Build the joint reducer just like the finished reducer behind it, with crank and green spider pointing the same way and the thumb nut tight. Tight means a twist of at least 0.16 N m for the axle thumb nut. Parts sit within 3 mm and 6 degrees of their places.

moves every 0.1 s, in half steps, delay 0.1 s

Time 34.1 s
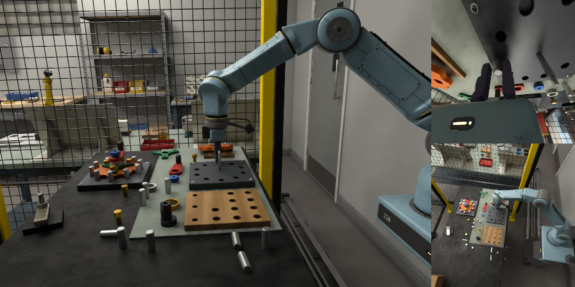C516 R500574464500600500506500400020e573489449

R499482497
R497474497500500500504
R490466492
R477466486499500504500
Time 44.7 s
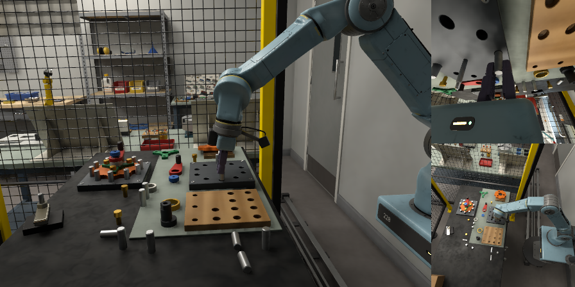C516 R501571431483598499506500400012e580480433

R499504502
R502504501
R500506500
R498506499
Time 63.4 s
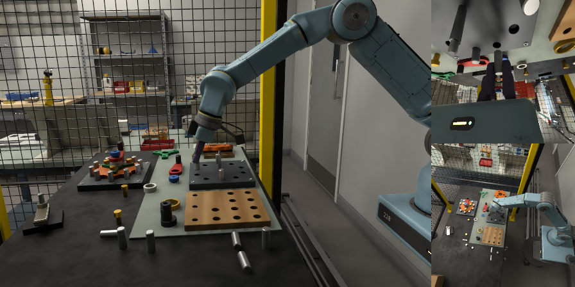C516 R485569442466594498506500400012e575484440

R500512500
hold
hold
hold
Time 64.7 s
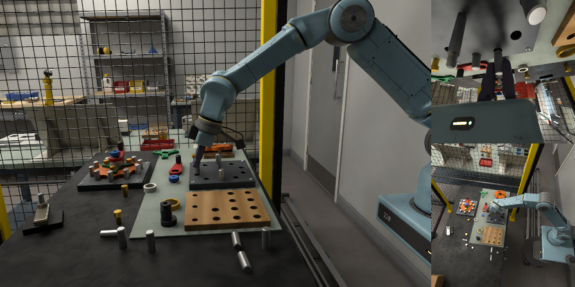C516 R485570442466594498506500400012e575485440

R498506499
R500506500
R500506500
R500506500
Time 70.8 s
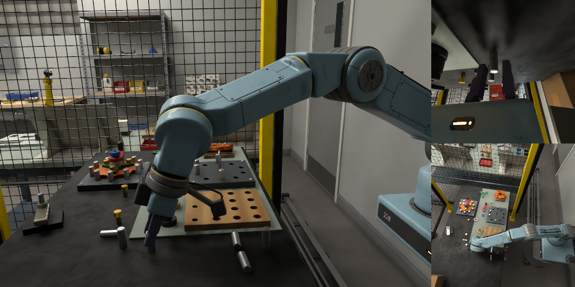C516 R470576364466594493520500402030e562511397

R498502506
R498502506500500500489
R498502506
R498504506
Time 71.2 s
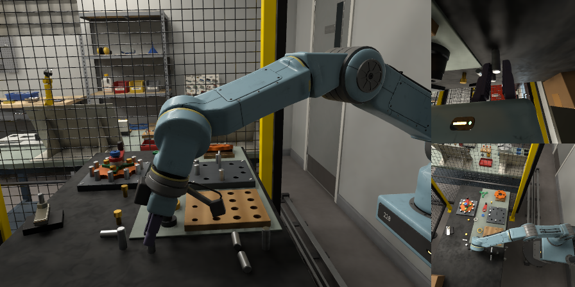C516 R470576365466594493520500402019e561511398

R498504506
hold
hold
R500500500500500500480
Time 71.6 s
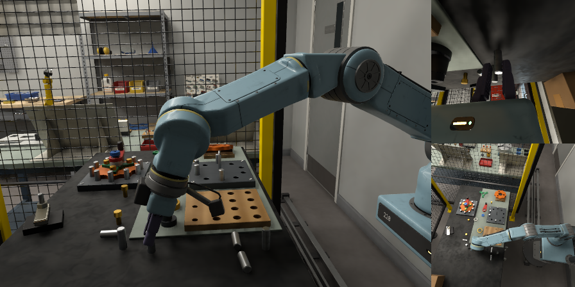C516 R469577366466594493520500402019e561512398

hold
hold
hold
hold
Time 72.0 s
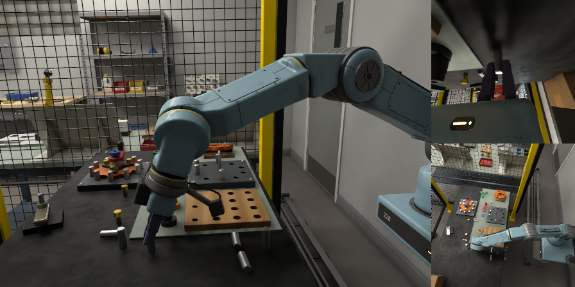C516 R469577366466594493520500402012e561512398

hold
R500496500
R500492500
R500482500
R500474500
R500464500
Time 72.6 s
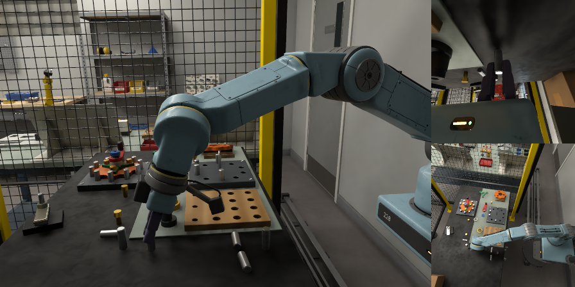C516 R469574366466594493520500402012e562511398

R499458502
R499448504
R501444509
R507454530501502498500
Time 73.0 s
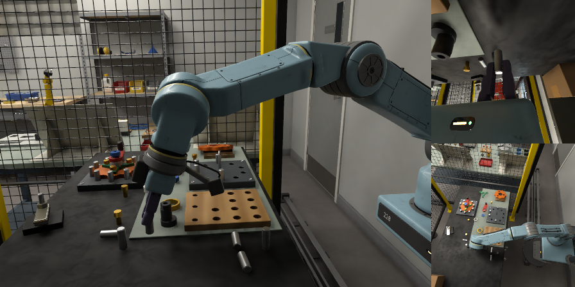C516 R469564366466594493520500402012e563508399

R511468555
R514484570500504500500
R515494573
R517498574500502500500
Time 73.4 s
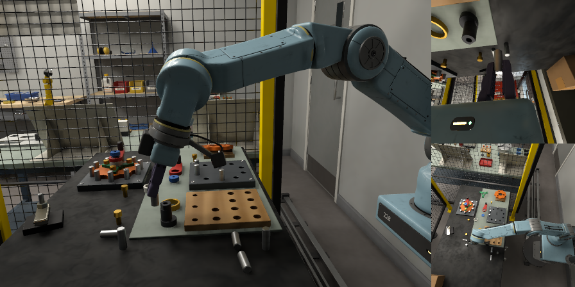C516 R472559378466594494518500402012e566498407

R515500573500502500500
R515502573500504500500
R515504573500504500500
R517504574501504498500
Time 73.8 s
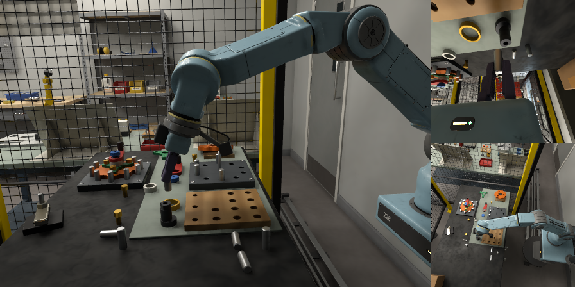C516 R475559394466594495516500401012e570491416

R517502574
R517502574500504500500
R517500574
R517502574500504500500
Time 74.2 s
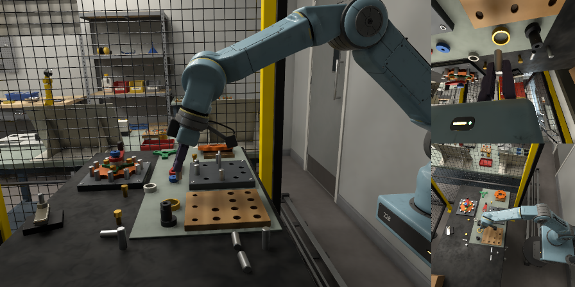C516 R479560410466594495513500401012e573486424

R515502573
R517504574500502500500
R519500574500504500500
R521500575
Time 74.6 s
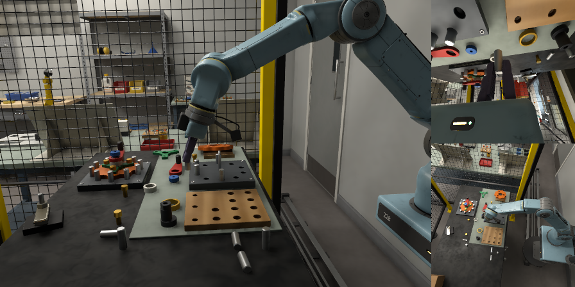C516 R482560426466594496511500401012e576483433

R517500574500502500500e514490545
R517500574500504500500
R516498575
R515498573500502500500
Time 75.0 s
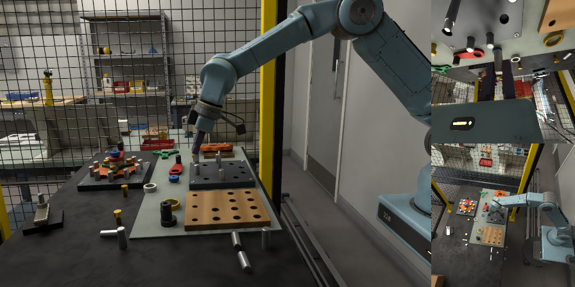C516 R486560442466594497508500400012e579481442

R517500574500504500500
R514506568
R511514559500502500500
R507528534
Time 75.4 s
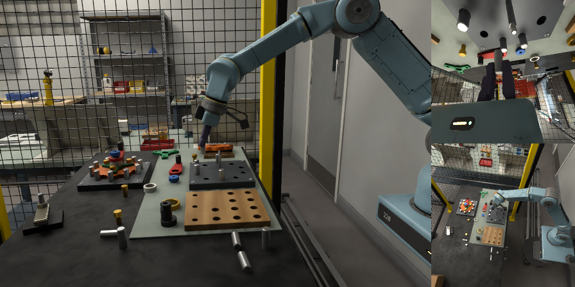C516 R489561457466594498507500400012e581480449

R502538511
R500538500
R498530499
R500518500
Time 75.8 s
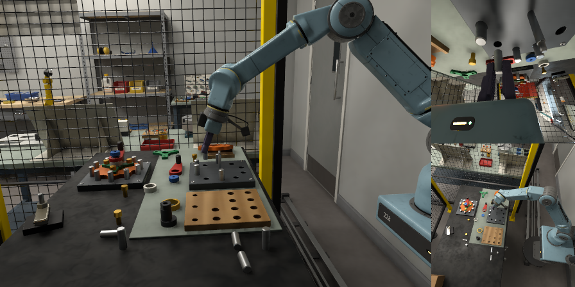C516 R490568460466594497506500400012e579483451

R500512500
hold
hold
hold
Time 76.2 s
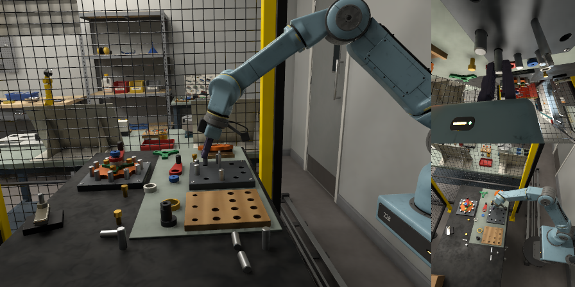C516 R490570460466594498506500400012e578483451

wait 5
R500502500
R498502499
R498504499
R498504499
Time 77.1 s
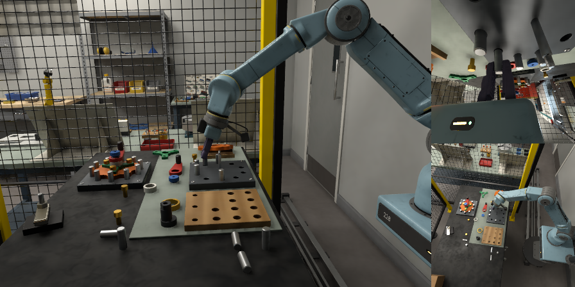C516 R490571460466594498506500400012e578484451

R500506500
R501508498
R500510500
R498508499
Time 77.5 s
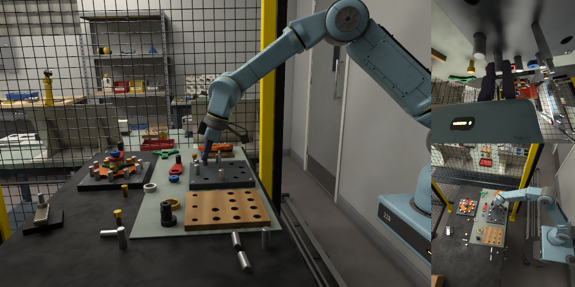C516 R490573460466594498506500400012e577484451

R498504499
R500504500
R500504500
R500504500
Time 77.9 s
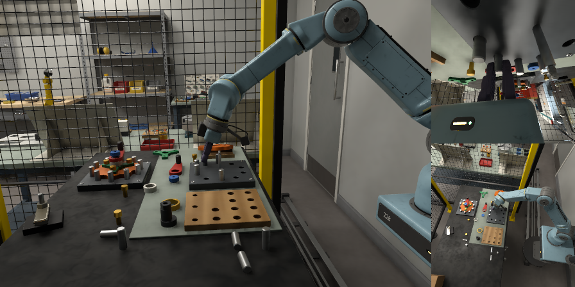C516 R490574460466594498506500400012e577485451

hold
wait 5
R500502500500500500514
R500502500500500500508
hold
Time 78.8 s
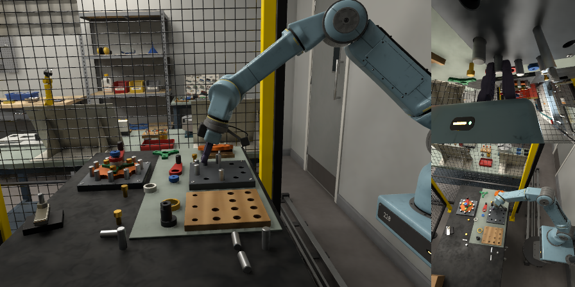C516 R490574460466594498506500400020e577485451

hold
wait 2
R499496497
R499490497
R501482498
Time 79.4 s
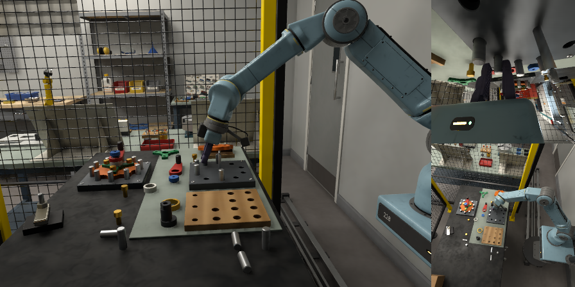C516 R490573460466594498506500400020e577484451

R503474499
R499464497
R494458492500500500504
R487466470
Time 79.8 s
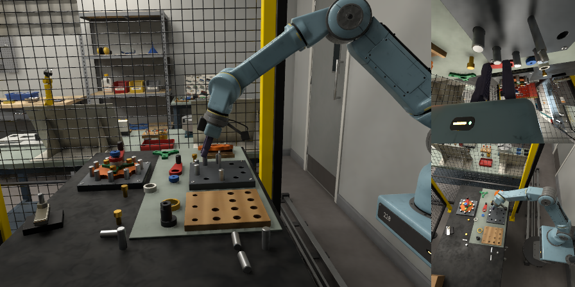C516 R489567459466594498506500400020e579482449

R478480446499498502500
R472492433499496504500
R472496433501496504500
R473496431501496504500
